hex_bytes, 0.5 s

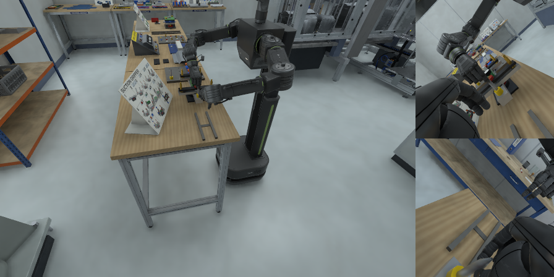R -46 561 1083, 1 100 -1, 37 -1 -93, 1, tips 8 30 104, 13 50 105, 6 37 64, -8 35 58, -18 33 51. L 10 525 848, -8 94 33, 23 34 -91, 52, tips 13 -7 105, 20 -71 106, 6 -72 105, -9 -34 55, -18 -33 50. Base. Camera 1595, 1 67 74, 100 -2 0

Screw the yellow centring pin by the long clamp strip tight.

800800800800800800F9977082480088D7DD8018008008008008008008008008008008008008008008005A8800800800800800800800800800800800800800800800800800800
